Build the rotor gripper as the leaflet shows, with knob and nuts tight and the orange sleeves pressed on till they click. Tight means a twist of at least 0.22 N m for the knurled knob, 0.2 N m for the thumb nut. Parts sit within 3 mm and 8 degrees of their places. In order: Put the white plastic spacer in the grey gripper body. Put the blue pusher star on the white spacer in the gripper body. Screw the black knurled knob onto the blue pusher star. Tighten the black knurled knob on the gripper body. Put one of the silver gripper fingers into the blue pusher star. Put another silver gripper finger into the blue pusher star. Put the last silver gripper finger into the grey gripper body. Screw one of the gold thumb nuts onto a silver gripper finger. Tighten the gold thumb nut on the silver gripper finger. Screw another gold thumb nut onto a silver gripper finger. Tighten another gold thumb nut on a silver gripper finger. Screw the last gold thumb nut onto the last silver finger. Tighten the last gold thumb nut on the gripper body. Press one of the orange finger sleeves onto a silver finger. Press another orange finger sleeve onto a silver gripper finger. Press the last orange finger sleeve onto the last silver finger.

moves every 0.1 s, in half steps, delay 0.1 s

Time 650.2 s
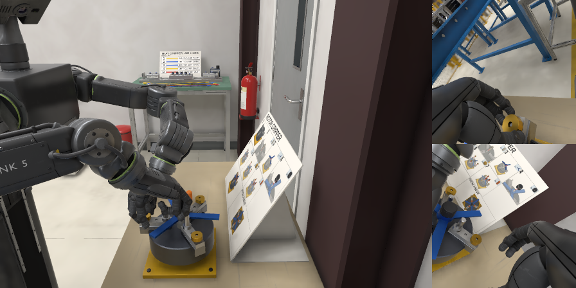C522 R474583363500600500590500543051t513507604i520571605m505571605r492534555l482533550e393541308 L456606398500600499569500572020t518481605i522447606m505449605r492464547l482465543e454557484

L497496503t498504500i500494500m500492500r500500501l500500501
L499492501t497508500i499489500m501485500r500502503
L499478501t496511500i499486500m500483500r500503504l500502504
L496466504501496499500t497507500i499490500m500489500r500500504l500501503
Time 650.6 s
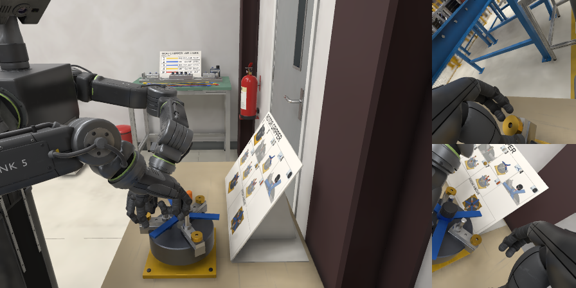C522 R474583363500600500590500543051t513507604i520571605m505571605r492534555l482533550e393541308 L455606398500600499569500572033t516485604i522440605m505440605r492464548l482465544e455557484

L490460524501490499500i499494500r500500503
L483466549500484500500t499500500l501501502
L476496576500482500500r500500502l501501502e500490583
L470526593500484500500l501501502e491504603
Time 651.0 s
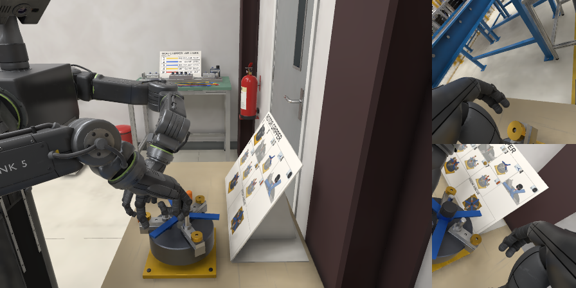C522 R474583363500600500590500543051t513507604i520571605m505571605r492534555l482533550e393541308 L454600401501600500566500575050t513492604i520430605m505430605r492466553l482467547e455553489

L467552598501484501500r500500502e484516602
L467562598500484503500l500500501e475524601
L468564594500484503500
L470564587501486501500
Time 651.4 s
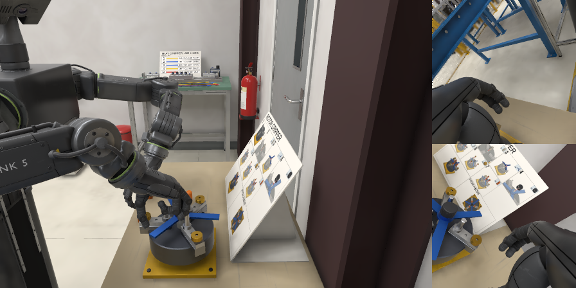C522 R474583363500600500590500544051t513507604i520571605m505571605r492534555l482533550e393541308 L449607418501600500557500582050t513492604i520430605m505430605r492466555l483468549e453555508

L475558566501488501500
L484550544500492500500
L491530522
L496514510500498500500
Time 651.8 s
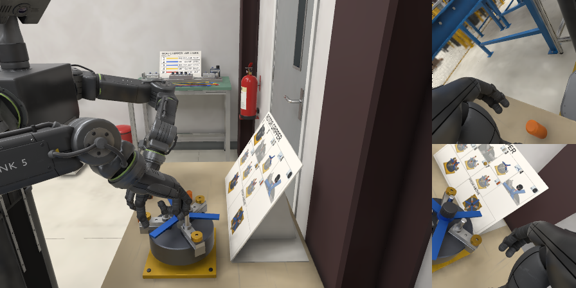C522 R474583363500600500590500543051t513507604i520571605m505571605r492534555l482533550e393541308 L445617430500600500551500586050t513492604i520430605m505430605r492466555l482468550e447560520

hold
hold
hold
L493508504t500494500i500506500m500505500
L487520504
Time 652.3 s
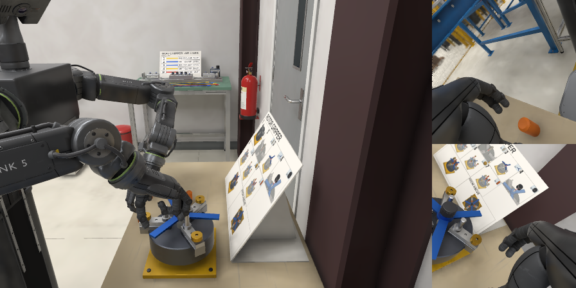C522 R474583363500600500590500543051t513507604i520571605m505571605r492534555l482533550e393541308 L445619431500600500550500587050t513492604i520430605m505430605r492466555l482468550e447561522

L484530504501500501500i500505500m500505500
L486536503t500496500i500505500m500505500
L491534503t500496500m500505500
L494528503i500504500m500505500
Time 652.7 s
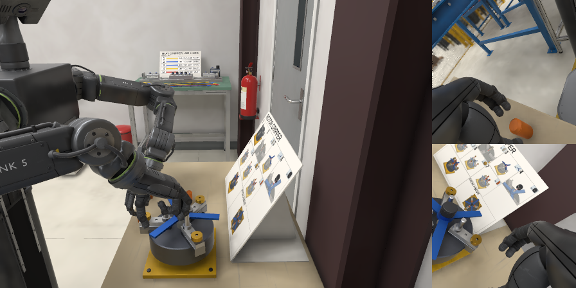C522 R474583363500600500590500543051t513507604i520571605m505571605r492534555l482533550e393541308 L443624431500600500550500587037t513486604i520436605m505436605r492466555l482468550e446563521

Lt499497500i500504500m500505500
Lt499497500i500504500m500505500
L499500501t500496500i500504500m500505500
Lt500496500i500504500m500505500
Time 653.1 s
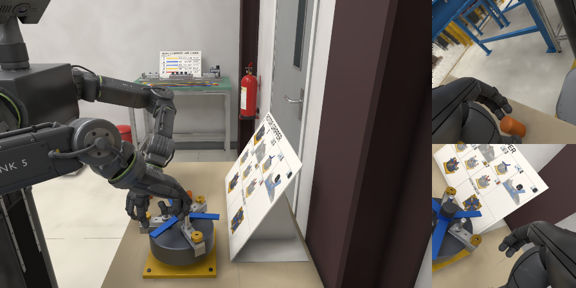C522 R474583363500600500590500543051t513507604i520571605m505571605r492534555l482533550e393541308 L442628432499600501550500587028t512482604i520442605m505442605r492466555l482468550e446565521

Lt500496500i500504500m500505500
Lt500496500i500504500m500505500
Lt500496500i500504500m500505500
Lt500501500i500504500m500501500
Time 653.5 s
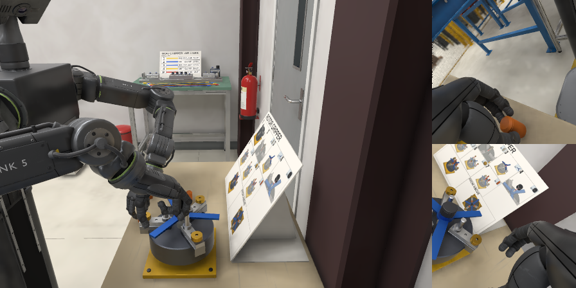C522 R474583363500600500590500543051t513507604i520571605m505571605r492534555l482533550e393541308 L442628432499600501550500587018t513478604i520447605m505448605r492466555l482468550e446565521

Li500504500
Li500505500
Lt500498500i500502500m500501500
Lt501491498i499502499m500504498
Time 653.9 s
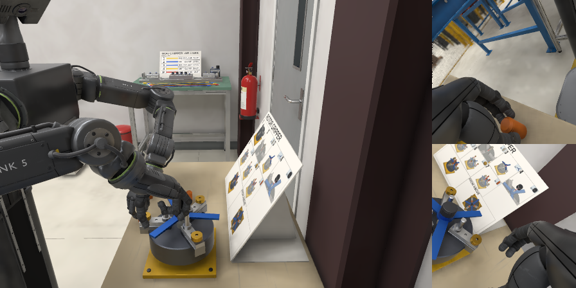C522 R474583363500600500590500543051t513507604i520571605m505571605r492534555l482533550e393541308 L442628432499600501550500587017t512479604i520450605m505449606r492466555l482468550e446565521

Lt501488498i499502499m500505498r500500498l500500498
L499496501t501489497i499503498l501500498e504490499
L499480501499498499500t501488497i499505498m500505498r500500498
L499456499t501487496i498507497m500507497r500500498l501500498
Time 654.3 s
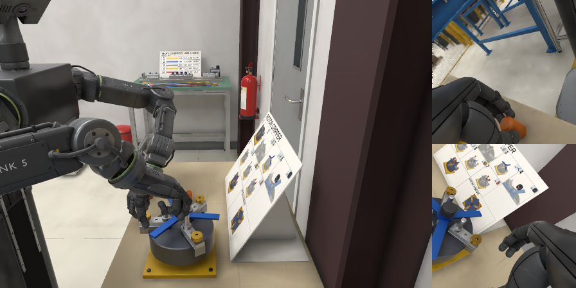C522 R474583363500600500590500543051t513507604i520571605m505571605r492534555l482533550e393541308 L442627432499600501550500587014t513476604i520450605m505450605r492466554l482468548e446565521

L503432492499494499500r500500498
L516416479500490500500r499500498l500500498
L531412460500486500500r499500498l500500498
L544416441500486500500i499506498r500500498
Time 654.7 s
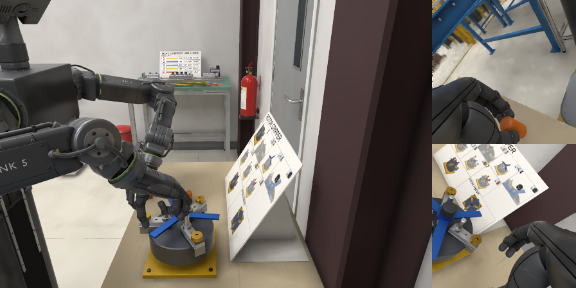C522 R474583363500600500590500543051t513507604i520571605m505571605r492534555l482533550e393541308 L444617430500600500547500588013t513476604i520451605m506450605r492466551l483468546e447559521

L552422430500484500500r500499498l500499498
L555426425500484500500t501486496i499507498m499507497r500499498e528460428
L557430423499484499500t501485495m499508496r500499498e524460430
L557432423499486499500t501483495i499509497m499509496l500499499e521462421
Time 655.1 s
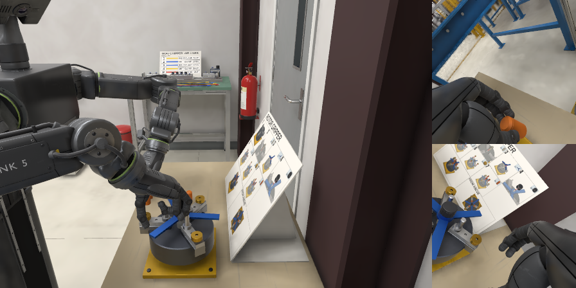C522 R474583363500600500590500543051t513507604i520571605m505571605r492534555l482533550e393541308 L451605420500600501540499592013t513476604i520450605m506450605r492465549l482467544e452552511

L557436423499486499500t501482495r500499499
L557442426499486499500t501482494
L545462440499486499500l500499500
L533482457499488499500
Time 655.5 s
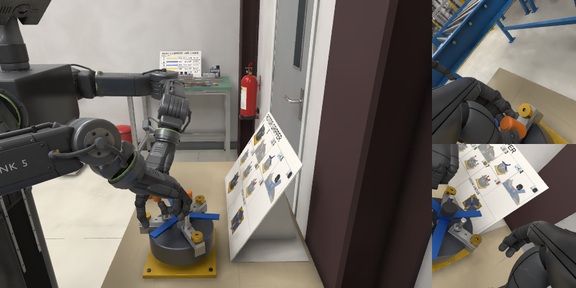C522 R474583363500600500590500543051t513507604i520571605m505571605r492534555l482533550e393541308 L463592404500600501530499595013t513476604i521451605m505450605r492464547l482466543e455546497

L517496478
hold
Lt501486495i498507497m500508496
Lt501488497i498506498m500507497
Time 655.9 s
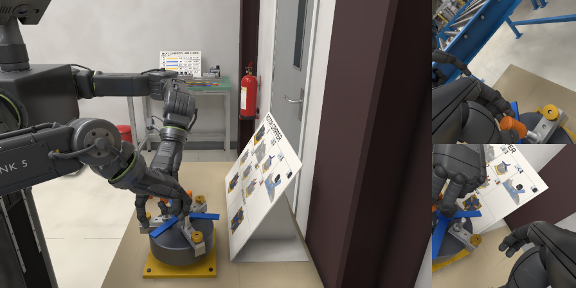C522 R474583363500600500590500543051t513507604i520571605m505571605r492534555l482533550e393541308 L468590398500600500525500597012t513475604i521451605m505450605r492464547l482465543e456545491

hold
Lm499506497
L497502503
L497504503
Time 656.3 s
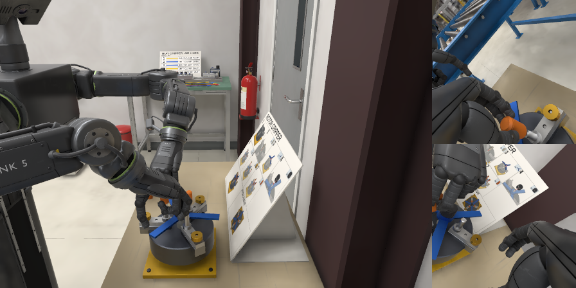C522 R474583363500600500590500543051t513507604i520571605m505571605r492534555l482533550e393541308 L468590398500600500525500597013t512476604i520451605m505450605r492464547l482465543e456545491

L497508503
L497510503
L497512503
L499514501
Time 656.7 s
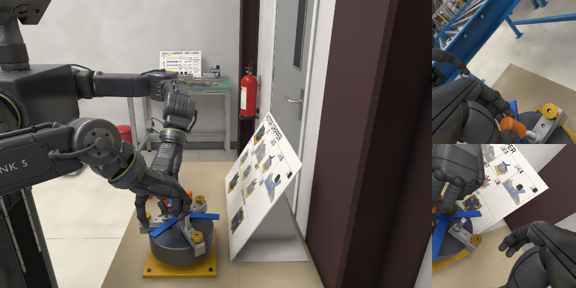C522 R474583363500600500590500543051t513507604i520571605m505571605r492534555l482533550e393541308 L468591398500600500525500597013t512476604i520451605m505450605r492464547l482465543e456546492

L500514503
L499510501
hold
hold
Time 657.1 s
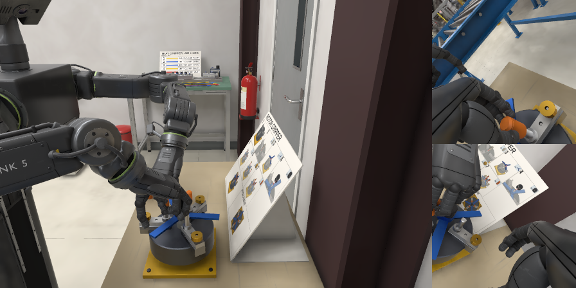C522 R474583363500600500590500543051t513507604i520571605m505571605r492534555l482533550e393541308 L468593398500600500525500597013t512476604i520451605m505450605r492464547l482465543e456548491

L497500503
hold
hold
L499508501t502485495i498507497m500507497
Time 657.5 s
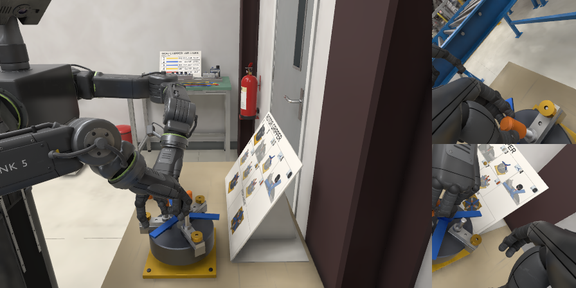C522 R474583363500600500590500543051t513507604i520571605m505571605r492534555l482533550e393541308 L468594398500600500525500597013t512476604i520451605m505450605r492464547l482465543e456548492

L499518501t502481493i498509496m500509496
L497524503t502480493
L499524504e499510501
L499522504e499508501
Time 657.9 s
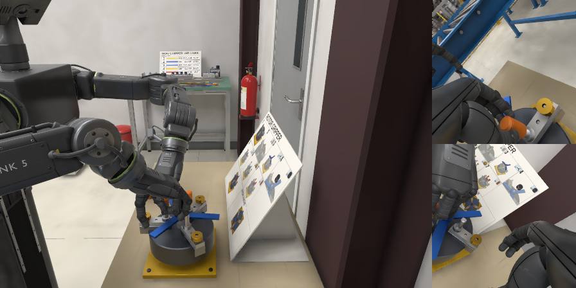C522 R474583363500600500590500543051t513507604i520571605m505571605r492534555l482533550e393541308 L468597398500600500525500597013t513476604i520451605m505450605r492464547l482465543e456549491

L499520504e499510499
L499520501e499512496
L499520501e499512496
L497522503t502479493i498510497m499510496e499510499
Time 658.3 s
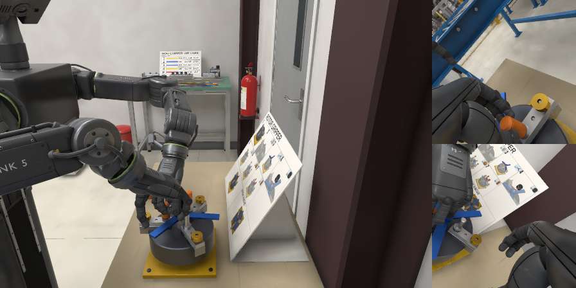C522 R474583363500600500590500543051t513507604i520571605m505571605r492534555l482533550e393541308 L468600399500600500525500597013t513476604i520451605m506450605r492464547l482465543e455551492

L499524501t502476491i498511496m499511495
L500524503t503473489i498512495m499512494
Lt504472488i497512495m499513494
hold
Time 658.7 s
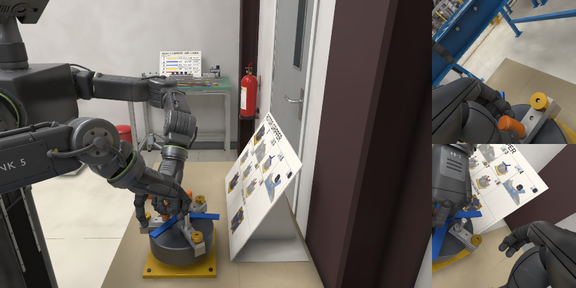C522 R474583363500600500590500543051t513507604i520571605m505571605r492534555l482533550e393541308 L468601398501600500525500597012t512476604i521452604m505451604r492464547l482465543e455551491

hold
hold
L501508501
L500500503
